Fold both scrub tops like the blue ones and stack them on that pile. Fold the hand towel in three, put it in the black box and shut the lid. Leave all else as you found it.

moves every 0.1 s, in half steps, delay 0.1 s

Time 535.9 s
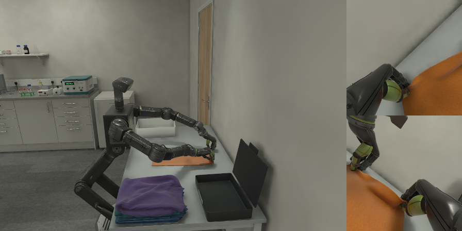C517 R565702641558581512580441514000t513540624i522551626m502550625r488547621l473549610e472655573 L573707689501600499401501510002t514465625i521448626m504448627r487453622l472451610e483641730

L496504502t505461481i498521490m501513493
Lt506458478i498522489m501514492
hold
L497502500i497522489
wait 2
R503496500499500504500 L496498504501500496500
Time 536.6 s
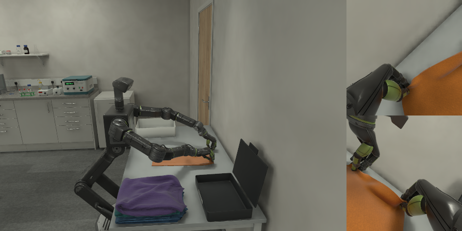C517 R565702641558581512580441514000t513540624i522551626m502550625r488547621l473549610e472655573 L573707689501600500401501510000t514463625i521449626m503448626r487453622l472451610e483641730

R508494497497500509500 L496492507500500492500
R516492498496500516500 L496486510498500487500
R518492498495500520500 L493480513497502483500
R520490497495500520500 L493476510498502482500
R518490495495500520500 L493476510498502482500
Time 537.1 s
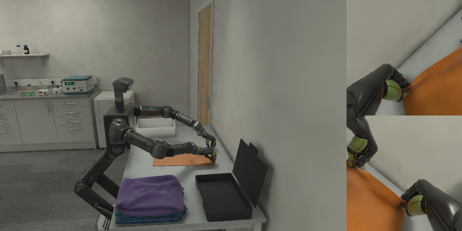C517 R568702640549587510585450516000t513540624i522551626m502550625r488547621l473549610e475650576 L573705691510600499401510511000t515463625i522449626m503448627r487453622l472451610e483639737

R515492495496500516500 L495480506498502484500
R511492497497500511500 L495484506498502490500
R504496496499500507500
hold
hold
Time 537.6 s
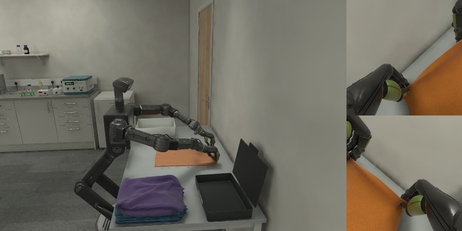C517 R571701639537593507591462517000t513540624i522552626m502550625r488547621l473549610e479642579 L572701692521598497403521512000t515463625i522449626m503448627r487453622l472451610e481637744

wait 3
L497498503
hold
L499498501
hold
hold
R493488502499500501500 L490488502500498497500
R485476505499502504500 L480476503
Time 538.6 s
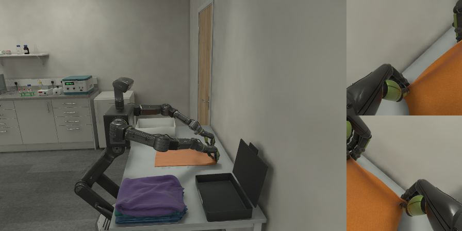C517 R571701639537593507591462517000t513540624i522552626m502550625r488547621l473549610e479642579 L573701692521598497403521512000t515463625i522449626m503448627r487453622l472451610e481637744

R476462505499502507500e501464493 L469464504500498497500e492476526
R468454505499502510500e504474496 L459456503500498497500e491470530
R462450502497502511500e500490492 L456454503500496494500e488472533
R456454503497502511500 L455454501500496494500
R455460501499502510500 L452460498
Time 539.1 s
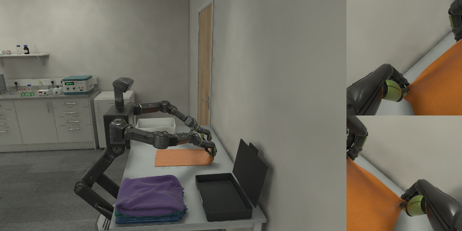C517 R565691640530595505594469515000t513540624i522551626m502550625r488547621l473549610e478636576 L565692693525597498404525510000t515463625i522448626m503448627r487453622l472451610e479631752

R456460500500502508500 L450460500500498500500
R452460498499500507500e491436486 L448462500500498503500e495490514
R448462497499500504500e490436485 L449460499502500504500e486472520
R446464499499500504500 L446464499500502506500e488464516
R443472499500500506500 L443472499
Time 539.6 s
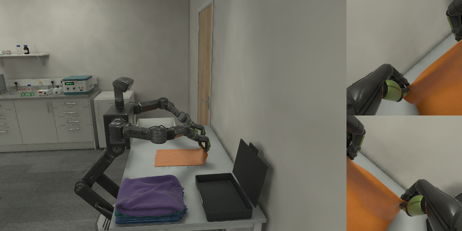C517 R552681640525597504596475514000t513540624i522551626m502550625r488547621l473549610e475625571 L552682693525597498403525508000t515463625i522448626m503448627r487453622l472451610e475625759

R443472499499500504500 L442478500502500504500
R441486499499500504500 L442484500502500504500
R442500500 L442496500
R442514500 L441510499
R442524500e491508486 L443524499e493508510
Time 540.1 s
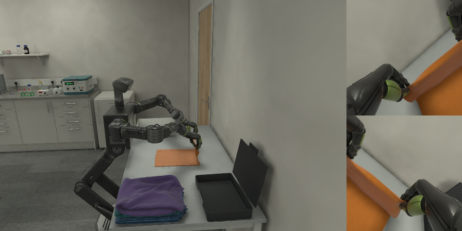C517 R537677639521598503597478514000t513540624i522551626m502550625r488547621l473549610e470622565 L537677692522598499403522508000t515463625i522448626m503448627r487453622l472451610e471621765

R443528502 L448532500
R448532500 L449534501
R449536499 L449534499
R450538500 L449536499
R452538501500500500500 L452538501500500500500
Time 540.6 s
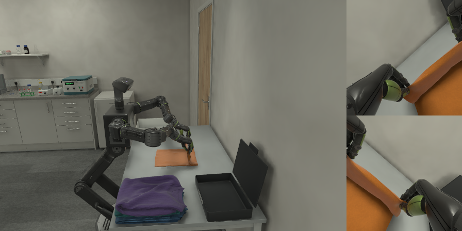C517 R522685639521598503597479514000t513540624i522551626m502550625r488547621l473549610e468627561 L522685692522598499403522509000t515463625i522448626m503448627r487453622l472451610e469625768

R455540501500500497500e499524499 L455542501499500499500e499524504
R456544500 L456544500500500497500
R458546501501500499500 L458546501500500497500
R463544501501500499500 L460546501500500497500
R470536499500500497500 L470538502
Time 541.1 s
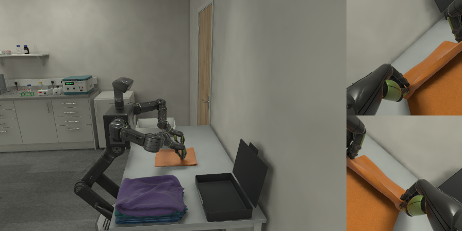C517 R511697640523597504596477514000t513540624i522551626m502550625r488547621l473549610e467635560 L511697692523597498403523508000t515463625i522448626m503448627r487453622l472451610e469633769

R477528501 L479528499
R489514500 L489516500
hold
hold
hold
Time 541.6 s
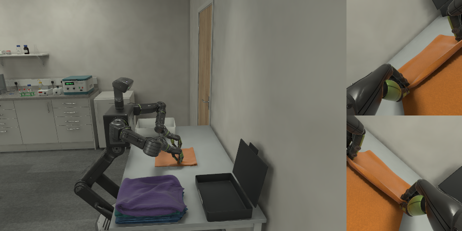C517 R506703640524597504596476514000t513540624i522551626m502550625r488547621l473549610e467640560 L506704693524597498403524508000t515463625i522448626m503448627r487453622l472451610e469639769

hold
hold
R500500500
L500498500
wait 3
R494506497500498503500 L494502497500500503500
R491510495499498507500e497494497 L490504496500500506500e506494497
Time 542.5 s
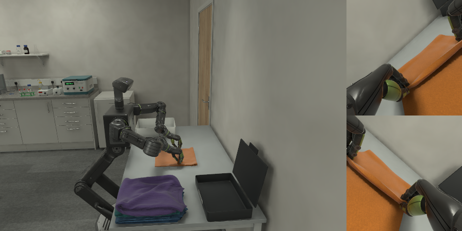C517 R507704640524597504596476514000t513540624i522551626m502550625r488547621l473549610e467640560 L506704692524597498403524508000t515463625i522448626m503448627r487453622l472451610e469639769

R494508495e500494500 L491502497499502504500
L496500499
hold
hold
Lt506461479m502513493
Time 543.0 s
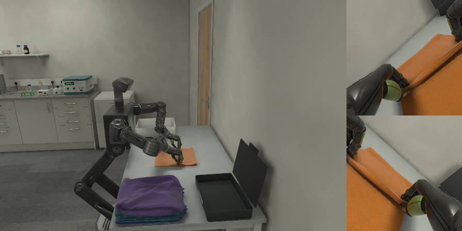C517 R506705639521598503597479515000t513540624i522551626m502550625r488547621l473549610e467639560 L505705692521598498403521509000t515463625i522448626m503448627r487453622l472451610e469638768

Rt505527487i498485493m502496497r499506501l498505501 Lt504473487i498513494m501506496r500494501l499494501
Rt503502497i499505499m502511500r498517502l498517501 Lt501497497i499494500m501491499r499482502l498485501
R497498500t501483500i498519500m501521501r499520501l498523500 Lt500514500i499483501m501483500r500480500l499478501
Rt500479500i495517499m501516500r500521500l501520499 Lt501518500i500479499m502485499r500481499l501480499
Rt501477501i497519499m501515500r502511499 Lt500519501i500482499m501485499l502489499
Rt500491501i499508500m501506500r501506499l502505499 Lt500508500i500492499m500493499r500493499l502494499
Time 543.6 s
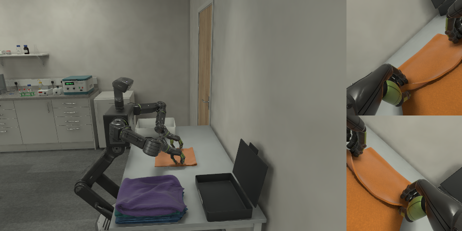C517 R505705639521598503597479515027t515525624i522567625m503568625r486569622l471572610e467639560 L505705692521598498403521509028t515475624i521432626m504433626r487432622l471429610e469638768

Rt500498500 Li500499500
Rt500502500 Lt500499500
Rt500502500i500499500
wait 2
R494500500499500510500 L492502500502498513500
R489502500498502523500 L484506499503498523500
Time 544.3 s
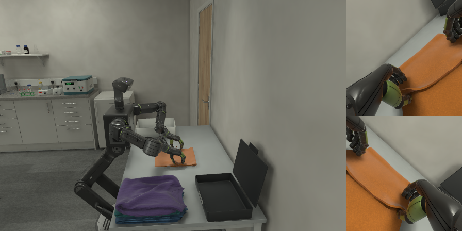C517 R505705639521598503597479515036t515521624i521573625m504573625r487573621l473575609e467639560 L505705692521598498403521509037t515479624i521428625m504427625r487427621l473425610e469638768

R480498501496500527500 L477504498504500525500
R470498499496500524500 L469502498502500524500
R462498500496500518500 L460498498501500520500
R456496500498500514500e503488503 L456496500502500516500e501488499
R458488501497500511500 L459488500502500513500m500501500e503482497
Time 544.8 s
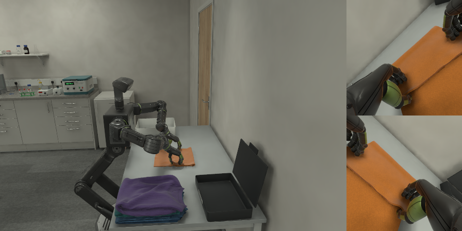C517 R500706638502600501599498515036t515522624i521573625m504573625r487573621l473575609e467636560 L499706692502600500400502508037t515479624i521428625m504427625r487427621l473425610e470635768

R465478500499500510500 L466480498502500510500
R476468499499500507500 L479468496500500506500
R487462499 L489460497500500503500
R494472500 L494472500
hold
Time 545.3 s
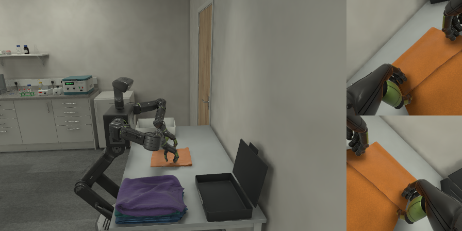C517 R491700638493600500599507515036t515522624i521573625m504573625r487573621l473575609e467631560 L490700691493600501401493508037t515479624i521428625m504428625r487427621l473425610e470630768

L497498500
hold
R500496500 L500496500
R501484501 L501484501
R506470503 L506468503
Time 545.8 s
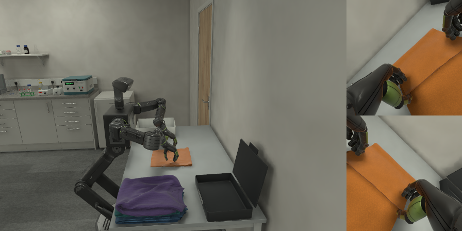C517 R491699638493600499599507515036t515522624i521573625m504573625r487573621l473575609e467630560 L490699691493600501401493508037t515479624i521428625m504428625r487427621l473425610e470630768

R509454503500500497500 L509452503499500499500
R510440501 L511440503
R511434503500500497500e494460497 L513434501500500497500e492458506
R511436503500500497500e493460499 L511436500e493458504
R510448501500498497500e493470499 L507448501500502497500e490470505
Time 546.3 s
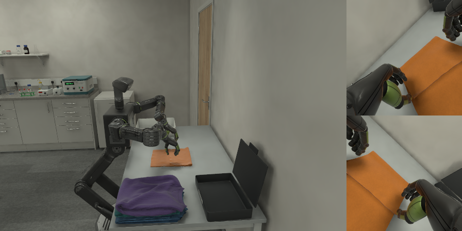C517 R494686639495600500599505515036t515522624i521573625m504573625r487573621l473575609e466623559 L493686692494600500400494508036t515479624i521428625m504428625r487427621l473425610e468622770

R506460500500500497500 L504464501e493480502
R503478500 L503482500499500499500
L500492500
hold
hold
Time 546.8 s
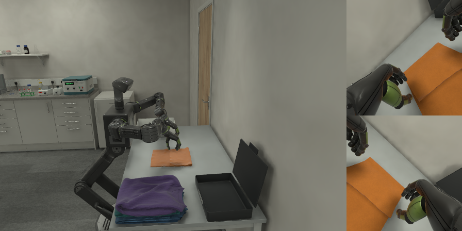C517 R496678639496600500599504515036t515522624i521573625m504573625r487573621l473575609e465618559 L495678692496600500400496509036t515479624i521428625m504428625r487427621l473425610e466617771

B499500500
B492500500
B478499500
B462499499
B451498499
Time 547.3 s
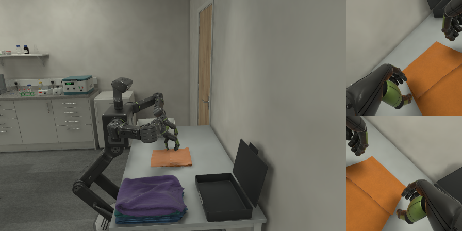C517 R491679639496600500599504515036t515522624i521573625m504573625r487573621l473575609e461618559 L490679692495600499400495509036t515479624i521428625m504428625r487427621l473425610e462617770

B444498499
B443498499
B447499498
B457499499
B471499499
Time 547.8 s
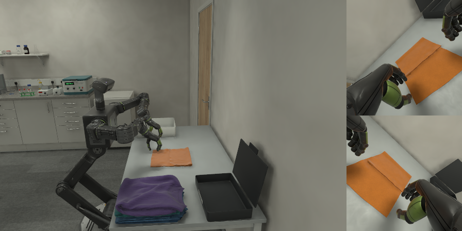C517 R462677637497600500599503514036t515522624i521573625m504573625r487573621l473575609e432618557 L461678690496600500400496509036t515479624i521428625m504428625r487427621l473425610e434617769

B486499500
hold
hold
hold
hold
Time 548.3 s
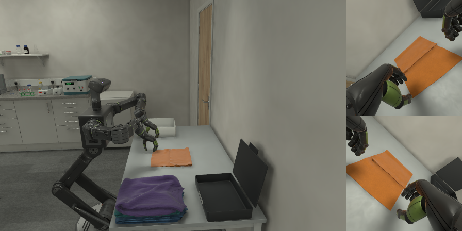C517 R456678636496600500599504514036t515522624i521573625m504573625r487573621l473575609e424618557 L455678689495600500401496509036t515479624i521428625m504428625r487427621l473425610e426618768

hold
hold
hold
hold
R502512504i500499500m500499500r500499500l500499500 L502512504t500498500i500501500r501501500l500501500
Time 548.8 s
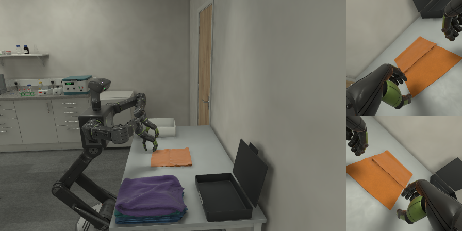C517 R455678636497600500599503514036t515522624i521573625m504573625r487573621l473575609e424618557 L455678689496600500401496509036t515479624i521428625m504428625r487427621l473425610e426617768

R503526506500502497500 L504526507500498497500t500493499i500504499m500501500
R506544505501506496500 L506542511500496494500t500497500i500502500
R509558505501506496500 L507556513500496494500t500501500i500499500
R507562507500506494500 L509562514500498494500i500498500
R503562506500506494500e517536516 L507564513500498494500i500499500e501536499
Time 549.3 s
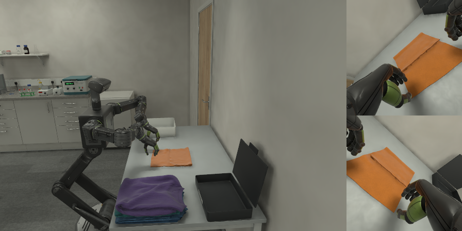C517 R457689638499600500599501511035t515522624i521572625m504572625r487572621l473574609e427624559 L457689692499600500400499507032t515476624i521429625m504429625r488428621l473426610e427623769

R499564504501504496500e513538515 L505564510501498496500t500501500
R497564503 L500562506500498497500
R497552500 L497550503
R497536500 L499534501
R497518500 L499518501
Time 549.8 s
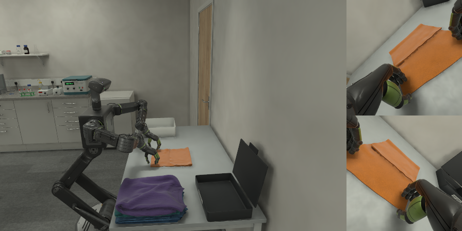C517 R458705638501600500600499508035t515522624i521572625m504572625r487572621l473574609e430634562 L458704694501600500400501506034t515478624i521429625m504429625r488428621l473426610e427633769

hold
hold
hold
R500498500
R500502500 L497502500
R500504500 L497504500
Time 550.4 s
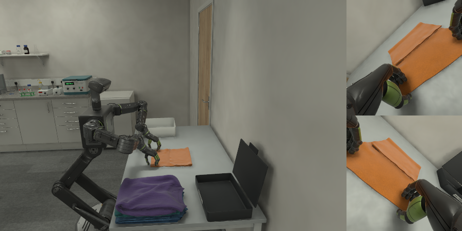C517 R458706638501600500600499508035t515522624i521572625m504572625r487572621l473574609e430636562 L458706694501600500400502505034t515478624i521429625m504429625r488428621l473426610e427635769

R497506500 L500506500
R497506500 L500506500
R497506500 L497506500
R497506500 L497506500
hold
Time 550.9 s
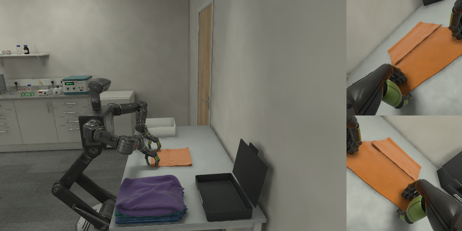C517 R458708639502600501600498508034t515522624i521571625m504571625r487572621l473574609e430637562 L458708694502600500400502505034t515478624i521429625m504429625r488428621l473426610e427636769

Lm500499501
Li500499501
hold
Ri501500500 Lm501498501
hold
Rt500505500i500495500m500496501r500495500l500495500 Lt500496500i500505500m500504501r500504500l500503500
Ri500496500 Li500506500
Rt500505500i500496500m500496500r500495500l500495500 Lt500496500m500505500r500504500l500504500
Rt500505500i500495500m500495500r500495500l500495500 Lt500496500i500506500m500505500r500504500l500505500
Rt500504500m500495500r500495500l500495500 Li500506500m500505500r500504500
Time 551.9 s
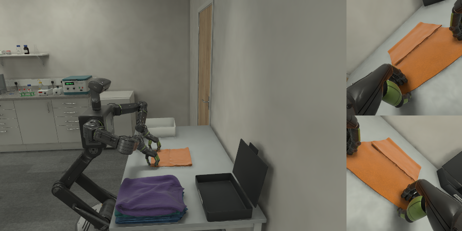C517 R458708639502600501600497508026t515526624i521568625m504568625r487567621l473569609e430637562 L458707694503600499400503505026t515474624i521434626m504433625r488432621l473429610e427636769

Rt500504500i500495500r500495500l500495500 Lt500496500i500506499m500505500r500504500l500505500
Rt500504500i500495500m500496500r500495500l500495500 Lt500496500i500507499m500505500r500504500l500506500
Rt500504500i500495500m500496500r500495500l500495500 Lt500496500i500506499m500505500r500504500l500506500
Rt500505500i500495500m500496501r500495500l500495500 Lt500496500m500504500r500504500l500506500
Rt500505500i500495500m500496501r500495500l500495500 Lt500496500i500504500m500504500r500504500l500506499
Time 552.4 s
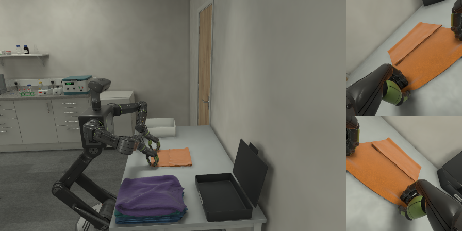C517 R458708639502600501600498508014t515532625i521561625m504561625r487560622l472562609e430637562 L458708694502600499400502505013t515469624i521442625m504441625r488438621l472437610e427636769

Rt500505500i500495500m500496501r500495500l500495500 Lt500496500i500504500m500504500r500504500l500506499
Rt500505500i500494500m500495500r500495500l500495500 Lt500496500r500504500l500506500
Rt500505500i500494500m500495500r500495500l500495500 Lt500496500i500504500m500504501r500504500l500505500
Rt500506500i500493500m500495500r500495500l500495500 Lt500495500i500504500m500504501r500504500l500505500
Rt500508499i500495499m500494500r500495500l500495500 L496506502t500494500i500505500r500504500l500505500
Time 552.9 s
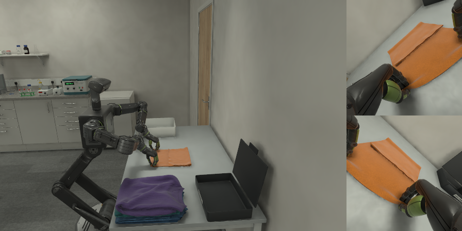C517 R458707639502600501600497508004t515536625i521555626m504555626r487552622l472554609e430637562 L458707694502600499400502505005t515465625i521446625m504446625r488444621l472446609e427636769

Rt500507498m500498499 Lt500492499i500506499m500505500r500504500
Rt500513496i500493498m500496498 Lt500493498i500503499m500502499r500507500
Rt501518494i499491497m500495497 Lt500487496i500506498m500504498
Rt501519494 Lt501482495i499508497m500505498
Rt502528490i499486495m501492497 Lt502472490i499512495m501508497
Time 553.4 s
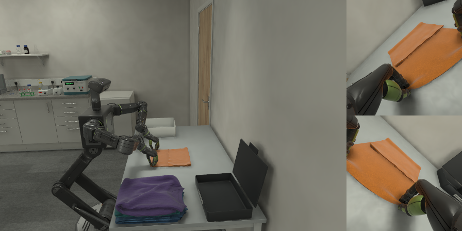C517 R458707639502600501600498508002t515536626i521552626m504554626r487547622l472549609e430637562 L458707693502600499400502506003t515467626i521450626m504449626r488451622l472451609e427636769

R494504497t504540481i498479491m501489495 L496504502t504460481i498519491m501511494
Rt505545476i498476488m501487493 Lt505455476i498522489m501513493
R496504499t505545476i496476488m501487493 L496504502
L496502502
hold
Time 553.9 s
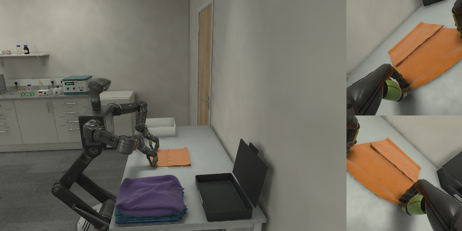C517 R458707639502600501600498509001t515538626i521553626m504554626r487547622l472549609e430637562 L458707694502600499400502506000t516465626i521449626m508450626r488453621l472451609e427636769

hold
hold
R499490499500502500500 L499492501
R501476499 L504480501
R506466500 L507470498
R506466497 L504468498
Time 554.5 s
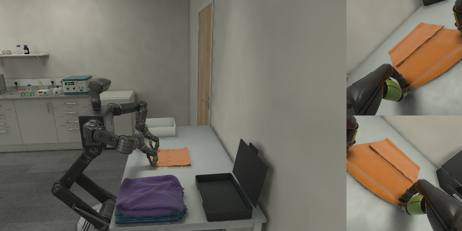C517 R458705638502600501600498508001t516538626i522553627m506554626r487547622l472549609e430636562 L459705694501600499400502505000t516464625i521449626m508450626r488453621l472451609e427635769

R503478497 L501478499
R500490500
R500496500499502501500
hold
hold
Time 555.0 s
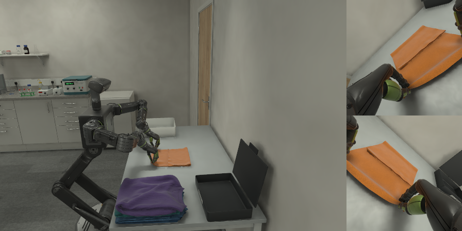C517 R459701638501600500600499507001t516538626i522553627m506554626r487547622l472549609e429633561 L460701693502600500400502505000t516464625i521449626m508450626r488453621l472451609e427633769

hold
hold
hold
L497498500
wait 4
R504490501 L507490498
R513480501 L517478500501500501500
R527468501 L527466501
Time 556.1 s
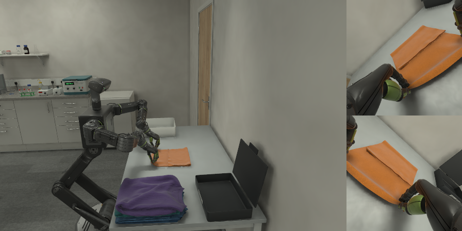C517 R460700638501600500600499507001t516538626i522553627m506554626r487547622l472549609e430633562 L460701693501600500400501505000t516464625i521449626m508450626r488453621l472451609e427632769

R537462502500498500500e501472501 L535460500e500472500
R544460503e501470501 L540458499500502500500e503468494
R544464503e505476510 L541460497500502503500
R545464502500500503500 L542462499
R545464502 L545466499500500503500
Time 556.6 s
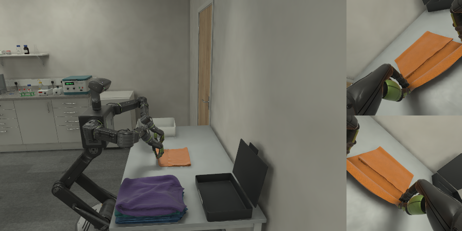C517 R469692639501600500600499508001t516538626i522553627m506554626r487547622l472549609e430626562 L469692693500600500400500506000t516464625i521449626m508450626r488453621l472451609e428625768

R547464500500500503500 L548466502500500503500
R547468500500500506500 L548470502500500506500
R550474500500500506500 L551476501
R552484500500500506500 L554484501500500506500e514492480
R554498501500500506500 L555498500500500506500e519496471
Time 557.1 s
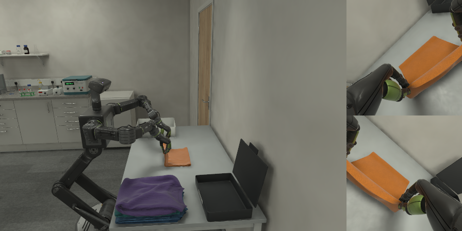C517 R483683639496600500600504508001t516538626i522553627m506554626r487547622l472549609e432623566 L483684693496600500400496506000t516464625i521449626m508450626r488453621l472451609e430622765

R555510503499500507500 L554510499500500506500
R554520501499500507500 L550522500502500507500
R550526500499500507500 L548526502502500507500
R547532497499500507500e519514535 L545530502500500508500
R545534499500500506500 L545530502499500507500
